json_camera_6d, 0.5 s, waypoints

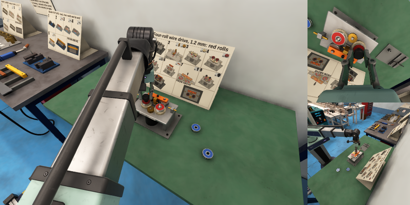R -33 -30 585, 2 69 72, -100 5 -1, 28. Base. Camera 546, -2 -69 -72
{"arm": {"position": [-0.033, -0.030, 0.585], "rotation": [0.042, 0.719, -0.694, -0.999, 0.045, -0.014], "gripper": 0.028}, "base": [0.000, 0.000, 0.000]}

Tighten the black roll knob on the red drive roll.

{"arm": {"position": [-0.033, -0.030, 0.585], "rotation": [0.319, 0.677, -0.663, -0.947, 0.245, -0.206], "gripper": 0.038}, "base": [0.000, 0.000, 0.000]}
